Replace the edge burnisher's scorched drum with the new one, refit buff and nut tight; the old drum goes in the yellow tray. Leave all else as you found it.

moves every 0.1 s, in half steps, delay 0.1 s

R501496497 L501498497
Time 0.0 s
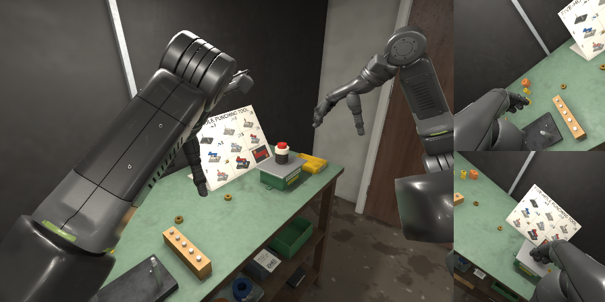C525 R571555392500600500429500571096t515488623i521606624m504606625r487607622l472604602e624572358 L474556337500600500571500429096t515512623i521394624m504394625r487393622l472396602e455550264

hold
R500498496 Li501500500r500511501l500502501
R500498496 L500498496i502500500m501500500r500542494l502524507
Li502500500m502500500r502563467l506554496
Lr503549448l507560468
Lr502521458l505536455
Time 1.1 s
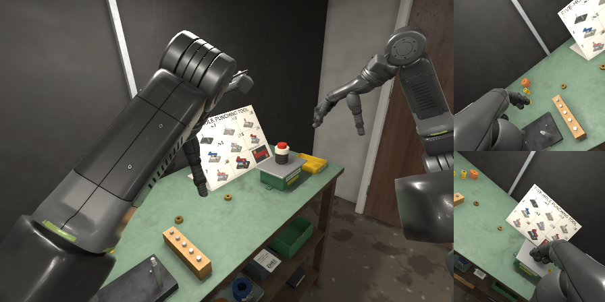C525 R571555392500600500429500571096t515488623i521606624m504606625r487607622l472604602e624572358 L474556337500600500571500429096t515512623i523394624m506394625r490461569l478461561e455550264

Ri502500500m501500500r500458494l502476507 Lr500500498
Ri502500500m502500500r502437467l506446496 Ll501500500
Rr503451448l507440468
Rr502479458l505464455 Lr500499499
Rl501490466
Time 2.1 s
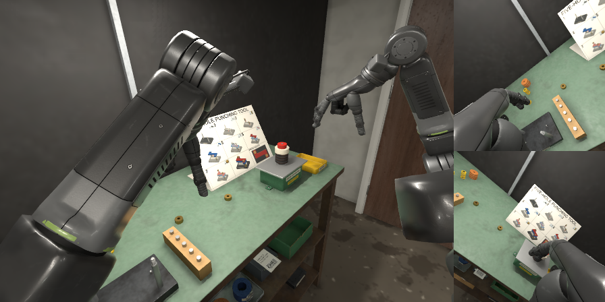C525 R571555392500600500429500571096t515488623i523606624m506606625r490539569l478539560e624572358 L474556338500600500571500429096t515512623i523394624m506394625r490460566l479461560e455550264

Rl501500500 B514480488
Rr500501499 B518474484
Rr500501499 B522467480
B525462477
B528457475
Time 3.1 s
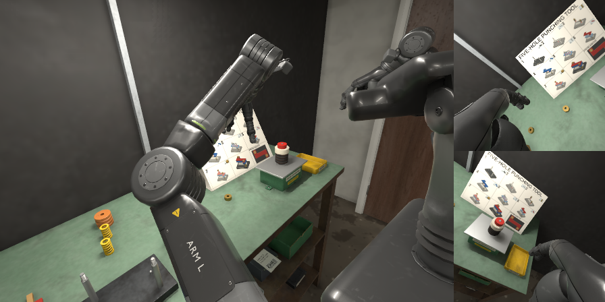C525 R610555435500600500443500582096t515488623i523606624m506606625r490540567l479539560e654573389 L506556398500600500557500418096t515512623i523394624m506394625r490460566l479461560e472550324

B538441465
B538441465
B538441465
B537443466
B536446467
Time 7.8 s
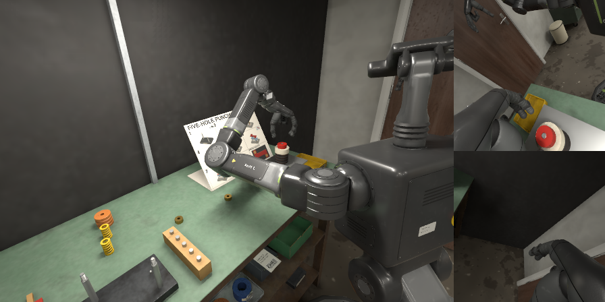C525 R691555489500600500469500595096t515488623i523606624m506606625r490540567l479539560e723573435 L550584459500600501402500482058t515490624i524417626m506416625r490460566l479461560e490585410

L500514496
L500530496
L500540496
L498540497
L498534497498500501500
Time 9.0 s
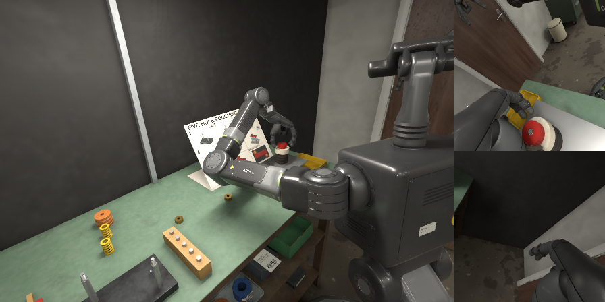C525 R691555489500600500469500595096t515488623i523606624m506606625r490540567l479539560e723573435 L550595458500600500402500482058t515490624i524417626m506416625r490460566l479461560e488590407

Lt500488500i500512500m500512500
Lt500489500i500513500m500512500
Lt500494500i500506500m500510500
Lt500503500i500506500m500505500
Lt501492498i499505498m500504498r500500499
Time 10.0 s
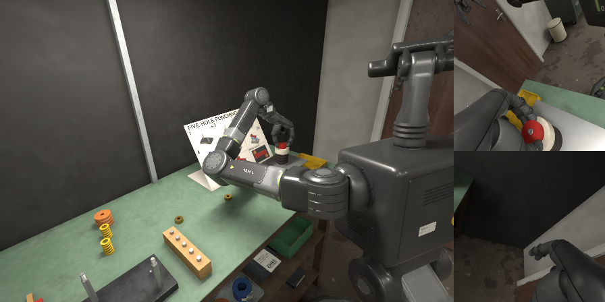C525 R691555489500600500469500595096t515488623i523606624m506606625r490540567l479539560e723573435 L550595458500600500402500482028t516476624i524434625m506433625r490460563l479461557e488591407

L500498500500454500500t503465486i497517494m500517492r500500497l500500498
L497498499500430500500t503462484i496519493m500519492r500500497l500500498
L497498499500408500500t503461484l500500498
L497498499502396499500t502466487i497517494m500517493r500499498l500499498
L497498499502388499500t503464485i497518494m499518492r500499498l500499498
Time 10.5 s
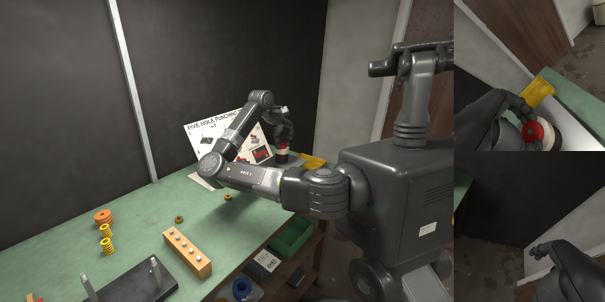C525 R691555489500600500469500595096t515488623i523606624m506606625r490540567l479539560e723573434 L550595458500600499421499438028t516476624i524435625m506432625r490460559l479460553e483589401

L496498498500386500500t503465486i498517494
L496498498500384500500t503467487m499517492r500499499l500499499
L498498497500386500500t502468488i497517494e528422537
L500498496500384500500t502469489i497516495m500517493r499498499e538380533
L497498495498386501500e553364530
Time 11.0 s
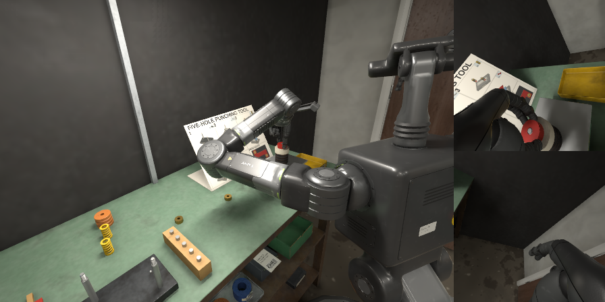C525 R691556489500600500469500595096t515488623i523606624m506606625r490540567l479539560e723573435 L550595459501600500509500400027t515475624i525434625m506431625r490459557l478459551e485578404

L498498494498386501500e572360527
L498498494498386501500e583368522
L497498492498386501500e596378517
L499498491498384501500e605384508
L499498491497384499500t504468488i496517494m498519492e614398503
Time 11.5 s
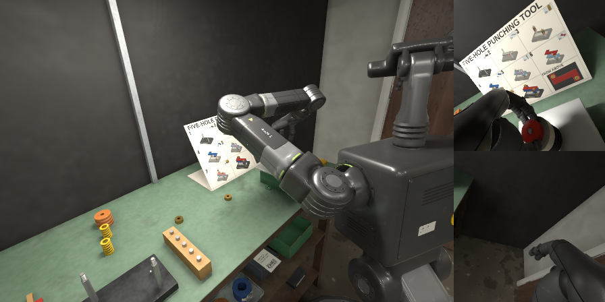C525 R691555489500600500469500595096t515488623i523606624m506606625r490540567l479539560e723572435 L550595459500600501589500454028t515475624i525434625m507431625r490457556l478458551e502544410

L499498491497384499500e616414499
L501498490499386498500t503467487i496518493m499519492e600450507
L502498492499386498500t501465486i496519493e568488521
L503498493498398497500e546504523
L505498492498422497500t501463485e556488509
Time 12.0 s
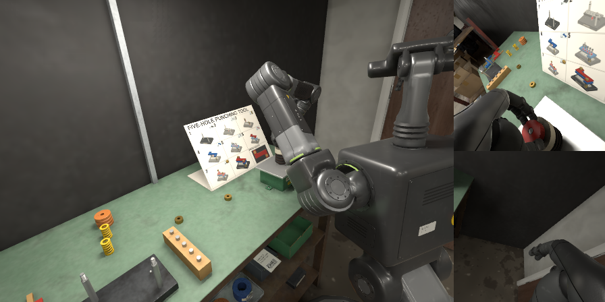C525 R691556489500600500469500595096t515488623i523606624m506606625r490540567l479539560e723573435 L549595459499600501585500552027t518476624i524434625m506433625r490457556l478458551e526527411

L505498492499448498500e558478498
Lt501463485e537486498
L506498494
Lt500465486
L506498494498500497500t500466487i498518494m500517493
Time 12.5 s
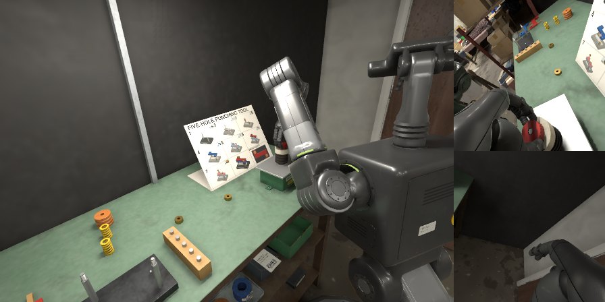C525 R691555489500600500469500595096t515488623i523606624m506606625r490540567l479539560e723573435 L549594459499600501558500581027t517476624i524434625m506433625r490457556l478458551e535525411

hold
Lt499473491i498513496m500513495
L503498493499506498500t499491498i498504499m499505499
L501498494499514498500t500501500i499499500m499500500
L501498494500530496500t500501500i499498500m500499500
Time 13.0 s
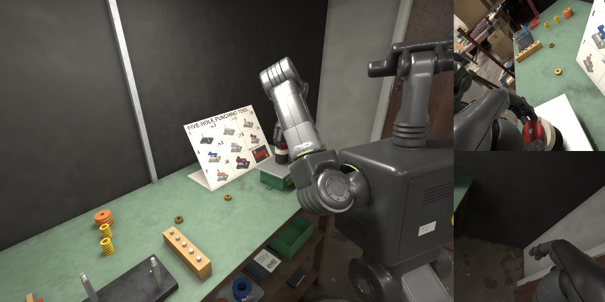C525 R691555489500600500469500595096t515488623i523606624m506606625r490540567l479539560e723573435 L549594459499600500559500581029t517477624i525435625m506432625r490457556l478458551e535525411

L502500496500550496500t499500500i499498500m500498500
L502500496499580498500t499501500i499498500m500497500e494480475
L502500496499604498500t498503500i500494500m500494500r500501501l500501501e472482471
L501498497499614498500t498506500i500491500m500492500r500503503l500500503e443492467
L499498498500618500500t497505500r500502506l500501503e415510471
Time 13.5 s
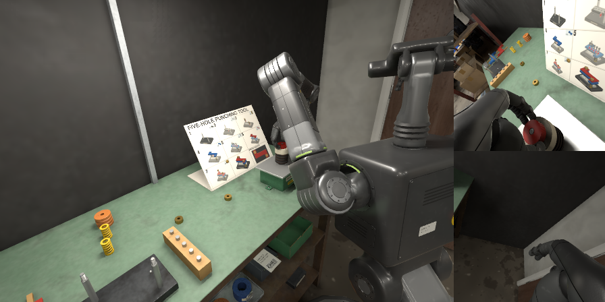C525 R691555489500600500469500595096t515488623i523606624m506606625r490540567l479539560e723573435 L549595458500600500592500539037t518481624i524430625m506428625r490458556l478459551e532521406

L499498498500618500500t498502500r500501504l501503504
L499498498502618499500r500500503l501502504
L501498497502618499500t500499500r500500502l501500502
L501498497502616499500t500499500r500500502l501500502e402534444
L499498498500616500500r500500502
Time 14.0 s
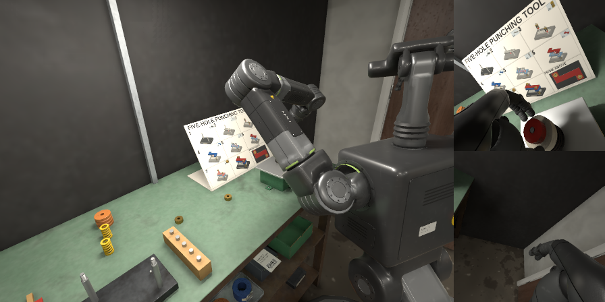C525 R691555489500600500469500595096t515488623i523606624m506606625r490540567l479539560e723573435 L549595458500600500579500439047t515485624i524423625m506422625r490460562l478461557e508525396

L499498498500616500500r500500502l500500502
L496500498499610498500r500500502e414570451
L496500498501606497500l500500501
L497498499501602497500r500500501
L500500500501596497500
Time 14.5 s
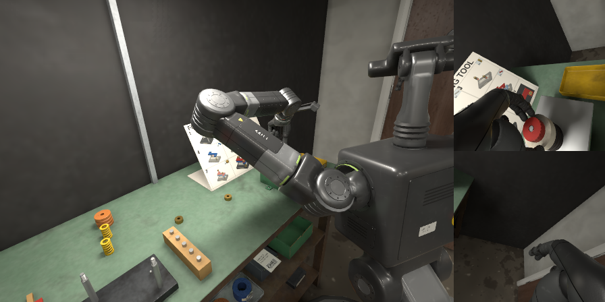C525 R691555489500600500469500595096t515488623i523606624m506606625r490540567l479539560e723573435 L549594458499600500491500400047t515484624i524423625m506422625r490460565l479461559e485540384

L500500500499596498500e466594522
L498500501499598498500e474614545
L496500500499602498500e494602556
L496498498501592497500
L498500497501572497500
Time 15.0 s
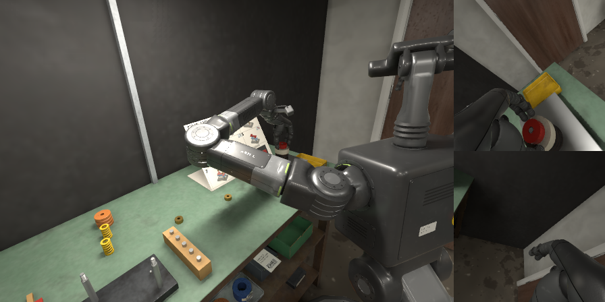C525 R691555489500600500469500595096t515488623i523606624m506606625r490540567l479539560e724572434 L549594458500600500418500443047t515484624i524423625m506422625r490460566l479461559e478564390

L501498497500542500500
hold
hold
L498498497500500500500
hold
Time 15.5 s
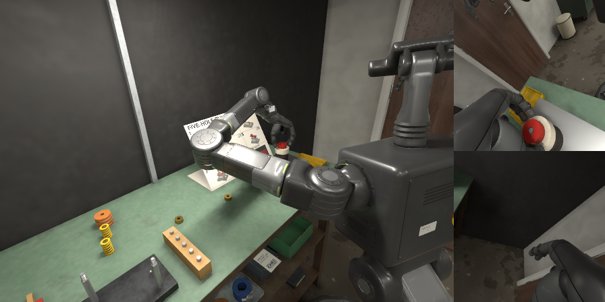C525 R691555489500600500469500595096t515488623i523606624m506606625r490540567l479539560e724572434 L549594458500600500404500474047t515484624i524423625m506422625r490460566l479461559e480568396

hold
Lt500494500i500506500m501505500
Lt500489500i500510500m501511500
Lt500489498i500505499m500505499r500500499
Lt499500500i500501500m500501500r500500501
Lt501490498i499506499m499506498r500500499
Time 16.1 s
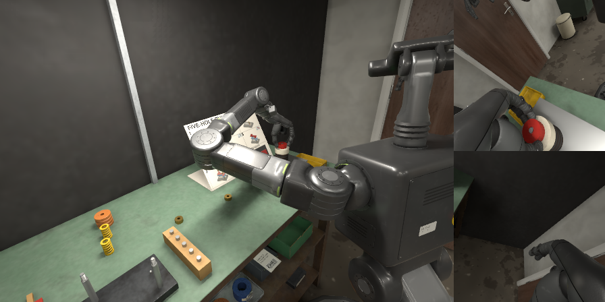C525 R691555489500600500469500595096t515488623i523606624m506606625r490540567l479539560e724572434 L549594458500600500404500474033t515476624i524430625m506429625r490460565l479461559e481568396

Lt502474492i498515496m499515495r500499498l500499498
Lt505459482i497522493m499521491r500500497l501500497
Lr500500497l501499497
L499498498500484500500t504462484m500519493r500500497l501499498
L499498498500458500500t504465486i498518494m500518493r500500497l501500498
L499498498500432500500t503469489i498516496m500515495r500500497l500500498
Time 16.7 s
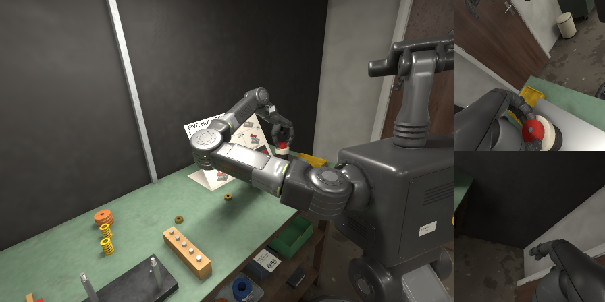C525 R691555489500600500469500595096t515488623i523606624m506606625r490540567l479539560e724572434 L549595458500600500404500473028t515474624i523432625m505431624r490460562l479460556e480568395

Re499500498 L498498497500412500500t502475492i499513497m500512496l500500498e486458452
L498498497502402499500t501481494i499510497m500509497r500499497l500500498
L498498497502400499500t501485496i499508498m500508498l500499498
L498500497500398500500t501489497i499506498m500506498r500499498l500499498e518442495
L497500499500396500500t501487497i498508498m500508497
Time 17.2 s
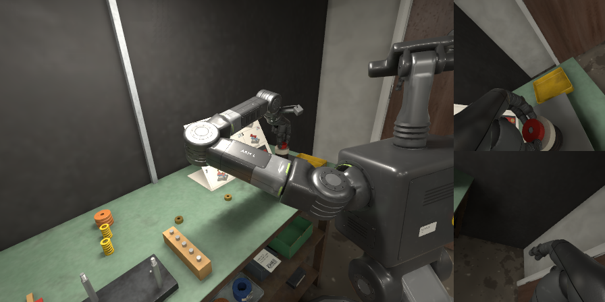C525 R691555489500600500469500595096t515488623i523606624m506606625r490540567l479539560e724572434 L549594458500600500450500414029t515475624i524431625m506430625r490459558l479460553e478559386

L496498498500394500500t502482495i498510497m500510496r500499499l500499499
L496498498500392500500t502476493i498513497m500513496e562434548
L496498498500386500500t502472491i498515496m500514495r500499499
L496498498500384500500i498516496m500514495r499499499e593428559
L498498497498382501500t502473491i497515496
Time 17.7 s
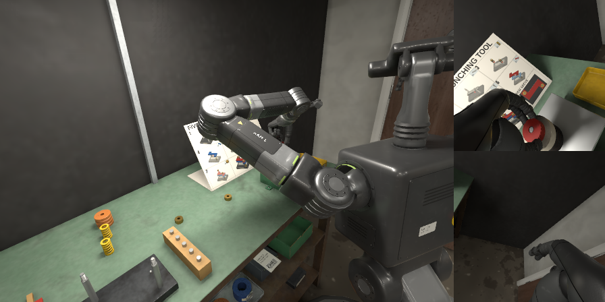C525 R691555489500600500469500595096t515488623i523606624m506606625r490540567l479539560e723572434 L549594459501600500540500409029t516475624i524432625m506431625r490458556l478458551e490542395

L498498497498384501500t501475492i497513497m500512496e605442552
L498500497498384501500t501477493i497512497m499511497r500499500e612438537
L497498495500384500500t501479494i498511497m499510497e605452530
L497498495500382500500t501480494i498510497m500508497
L497500495500384500500t500482495i498509497e570496536
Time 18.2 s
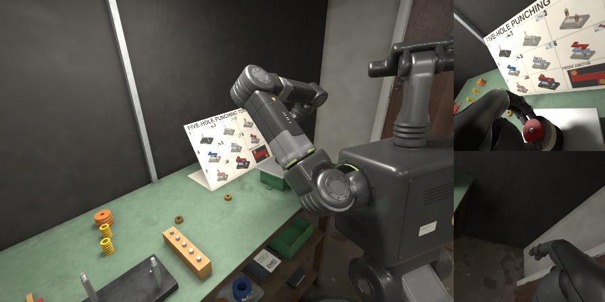C525 R691555489500600500469500595096t515488623i523606624m506606625r490540567l479539560e723572435 L549594459500600500599500488029t516475624i524432625m506432625r490457556l478458551e516527406

L497500495500384500500t499483496m500507498e564498530
L498498494500402500500t500481495i499508498
L500498496499426498500t501477494i499509498m500508498e530504517
L500498496499456498500m500508497e526496507
hold
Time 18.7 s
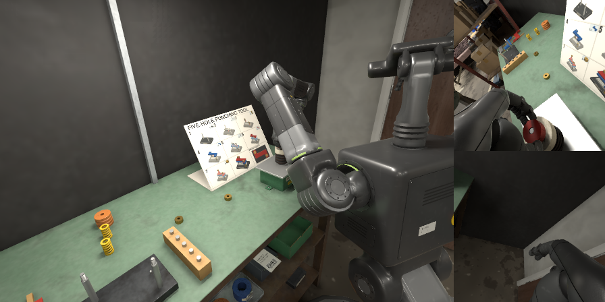C525 R691555489500600500469500595096t515488623i523606624m506606625r490540567l479539560e723572435 L549594459500600500571500570029t515476624i524433625m506432625r490457556l478458551e529528412

L498500494502496499500t502480495m500507497
Lt501481495i498508498
hold
L498500497499504498500t501487497i499505499m500504499
L498500497499512498500t500497500i500501500m500501500
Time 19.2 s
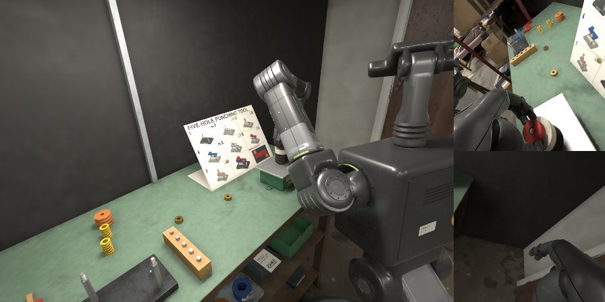C525 R691555489500600500469500595096t515488623i523606624m506606625r490540567l479539560e724572434 L549594459499600501564500577029t515476624i524433625m506432625r490457556l478458551e531527412

L498500497499528498500t500501500i500499500m500499500
L498500497499552498500t500501500i500499500m500499500
L498500497499576498500t499501500i500498500m500498500e488482477
L498500497502598499500t499501500i500497500m500497500
L500498496502610499500t499505499i500493500m500493500r500501502l500501501
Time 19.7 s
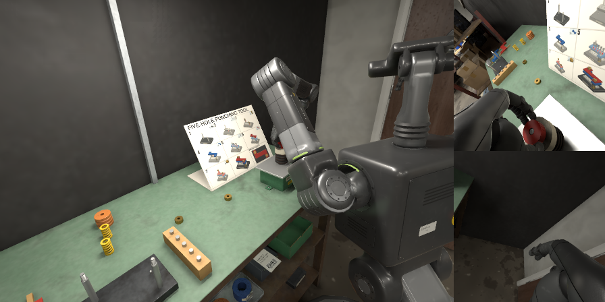C525 R691555489500600500469500595096t515488623i523606624m506606625r490540567l479539560e723572434 L549594459500600500590500543035t516480625i524431625m506430625r490457556l478458551e529525410

L501498497500612500500t499505499i500493500m500493500r500500504l500500503e449484454
L499498498500612500500t500503500r500501504l500501504
L499498498500612500500r500503504l501503504
L499498498502612499500r500503504l501502504e410516446
L499498498501612497500t500499500r500501505l501501504
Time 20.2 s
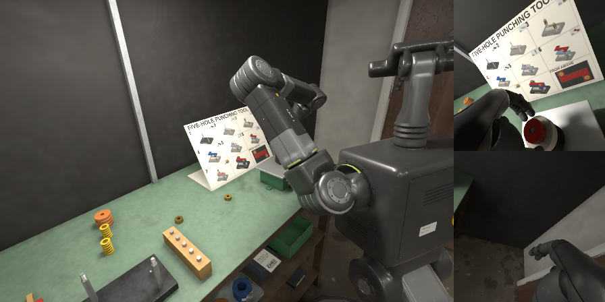C525 R691555489500600500469500595096t515488623i523606624m506606625r490540567l479539560e723572434 L549594458500600500585500448047t515484624i524423625m506423625r490460561l478461556e514522398

L501498497499612498500e402546444
L498498497500612500500
L498500497502610499500e412570452
L497498499501606497500
L499498498501598497500
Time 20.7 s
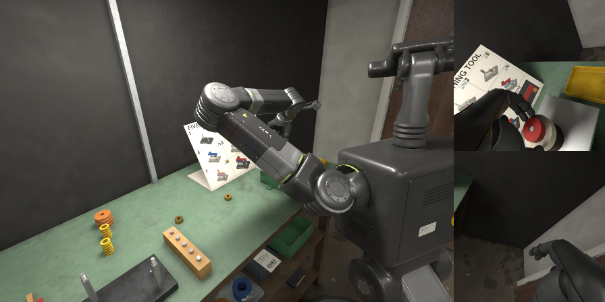C525 R691555489500600500469500595096t515488623i523606624m506606625r490540567l479539560e723572435 L549594458500600500503500400046t515484624i524423625m506423625r490460566l479461559e490535385

L499500498499594498500
L498500501500594500500e463594519
L498500501499598498500e468614539
L494500499499604498500e488610555
L494498499501598497500
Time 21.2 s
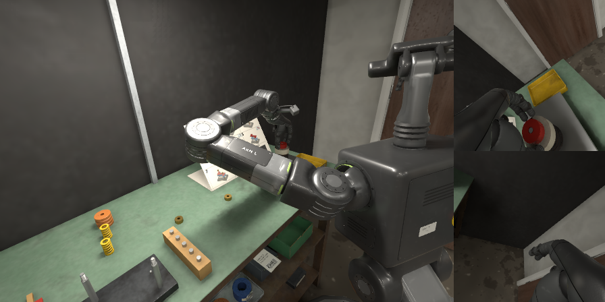C525 R691555489500600500469500595096t515488623i523606624m506606625r490540567l479539560e724572434 L549594458499600500426499432046t515484624i524423625m506423625r490460566l479461559e478557387

L498500497501580497500
L501498497500550500500
L501498497500524500500
hold
hold
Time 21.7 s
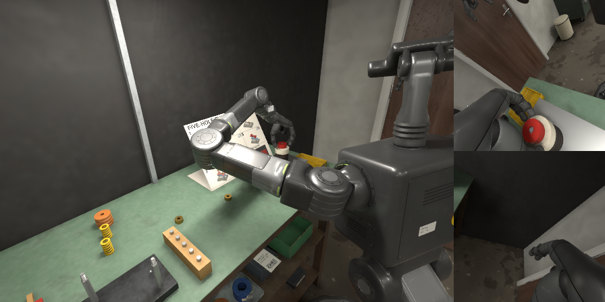C525 R691555489500600500469500595096t515488623i523606624m506606625r490540567l479539560e724572434 L549594459500600500403500476046t515484624i524423625m506423625r490460566l479461559e481568396

hold
Lt500497500i500503500m500503500
Lt500491500i500508500m500508500
Lt500496500i499502500m500502500
Lt501482496i499508498m500508497r500500498l500500499
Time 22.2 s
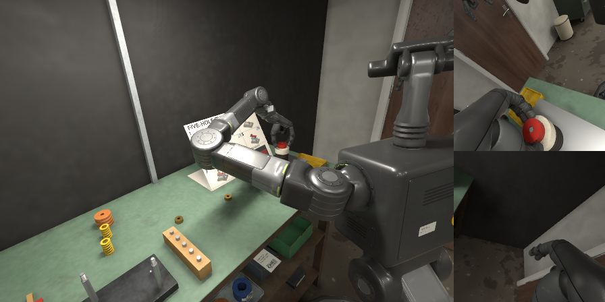C525 R691555489500600500469500595096t515488623i523606624m506606625r490540567l479539560e724572434 L549594459500600500403500476036t515479625i524428625m506428625r490460566l479461559e481568396

Lt500497500i500504500m500504500r500500501l500500501
Lt500503501i500501501m500500501r500500501
Lt501486497i499506499m500506499r500500499l500500499
Lt503468489i498514496m500514495r500500497l501500497
L498500497500496500500t504461483i498518494m499517493
L500498496500472500500t504466486i498516495m499515494r500500497l501499497
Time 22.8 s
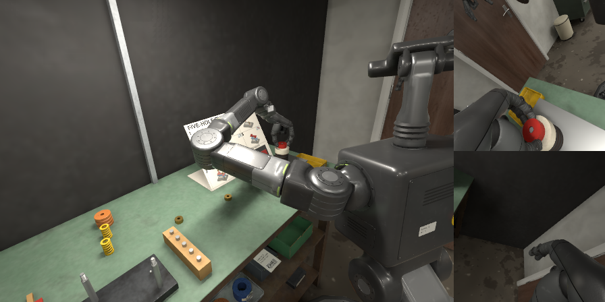C525 R691555489500600500469500595096t515488623i523606624m506606625r490540567l479539560e724572434 L549594459500600500403500476029t515474624i524431625m506430625r490460564l479461558e481568396

L501498497500444500500t504467487i498517495m500517494r500500497e486474464
Re498502504 L501498497500420500500t504469489i498516496m500515495l501499498
L499498498501406502500t503474491i498514497m500513496r500500497l500500498e492448455
L499498498500402500500t503478493i498511497m500511496l500500498
L499498498500402500500t503482495i498509498m500509497r500499497l500500498
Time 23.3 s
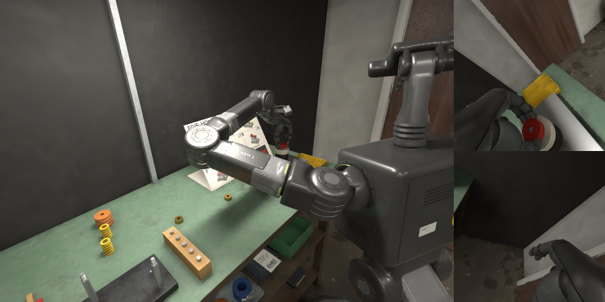C525 R691556489500600500469500595096t515488623i523606624m506606625r490540567l479539560e723573435 L549594458500600500428500431028t514474624i524431625m506430625r490460560l479460554e478561388

L499500498500400500500t502487497i498507498m500507498l500499498
L497498499500398500500t502488497i498506498m500506498r500499498e534440519
L496498498500394500500t502487496r500499499l500499499
L496498498500388500500t502482495i499509498m500509497l500499499e565428546
L497498499500384500500t502476492i498513497m500511496r499499499
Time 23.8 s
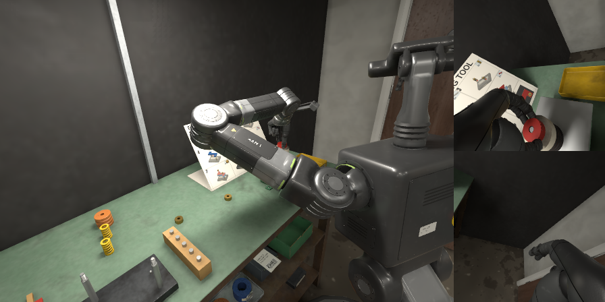C525 R691555489500600500469500595096t515488623i523606624m506606625r490540567l479539560e723573435 L549594458500600499508499400030t516474624i524430625m506430625r490459557l478459552e485547390

L497498499501384502500t502471490i498516496m499514495r499499499e597430559
L496498498500382500500t502470489r500499499
L496498498500384500500e600454552
L496500498498382501500t502472490i498513496m500511496e614444536
L496498498498382501500t501474492i498512497m500510497e609454530
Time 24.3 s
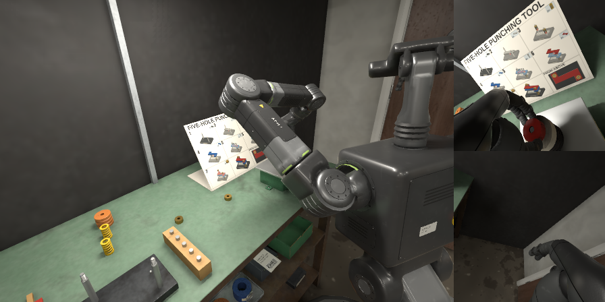C525 R692555489500600500469500595096t515488623i523606624m506606625r490540567l479539560e723572435 L550594459501600500590500456028t516475624i524432625m505432624r490457556l478458551e507532403

L495498496500382500500t501475492i498511497m500509497
L495498496500382500500t501477493i498510497m500508497
L495498496499388498500t501479494i498509498m501507498e539516534
L497498495499408498500t501481495i499507498m501506498
L497500495499436498500i499506499e536494508
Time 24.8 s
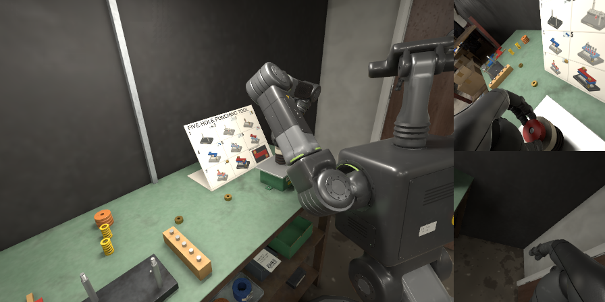C525 R691556489500600500469500595096t515488623i523606624m506606625r490540567l479539560e723572435 L549594459499600500585500553029t514476624i524432625m506432625r490457556l478458551e526528411

L497500495499466498500t503481495m500505498
hold
L497500495501498497500
hold
hold
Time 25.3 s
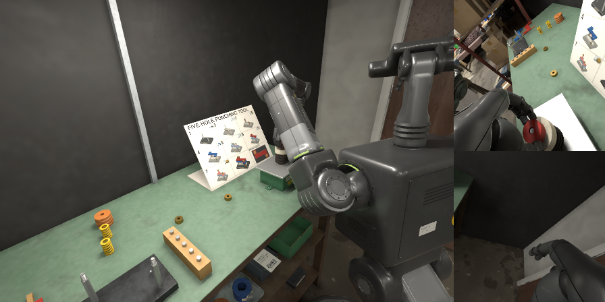C525 R691555489500600500469500595096t515488623i523606624m506606625r490540567l479539560e723572435 L549594459499600500565500576030t514476624i524432625m506432625r490457556l478458551e530527412

L498498497499506498500t502491498i499503499m500503499
L498500497499514498500t500501500i500499500m500499500
L498500497501536497500e502490492
L498500497501562497500t500501500i500498500m500498500
L500500496499586498500t499501500i500497500m500497500
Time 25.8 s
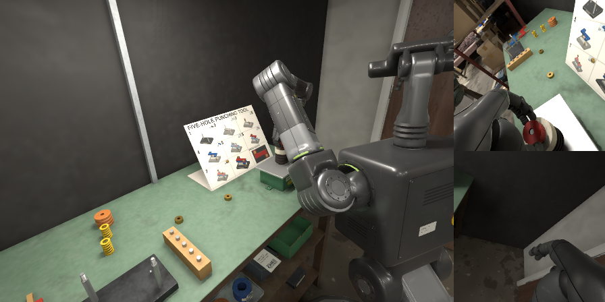C525 R691555489500600500469500595096t515488623i523606624m506606625r490540567l479539560e723572435 L549594459499600500573500568033t514479625i524432625m506431625r490457556l478458551e530526411

L501500497499602498500t499501500i500496500m500496500
L501498497501612497500t499504499i500493500m500494500r500502503l500501501e456480457
L501498497501614497500r500502506l501502505
L501498497500612500500t501502499m500497500r500501505l500501504
L499500498500612500500t501500500r500500503l500501503e420510449
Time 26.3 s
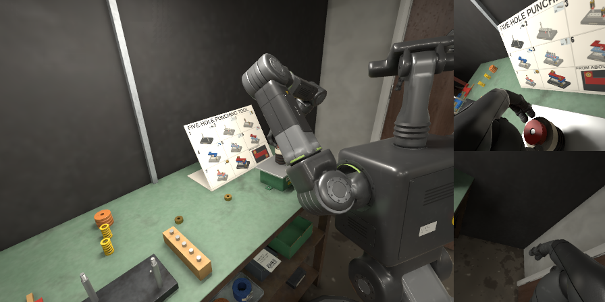C525 R691555489500600500469500595096t515488623i523606624m506606625r490540567l479539560e723572435 L549594458500600500599500487045t514484624i524424625m506424625r490459559l478460553e521522402

L499498498502612499500r500500502l501502503
L501498497502612499500r500500502l501501503
L500498496500612500500r500500502e402552447
L498498497499612498500r500500502l500500502
L499498498501608497500r500500502e418570453
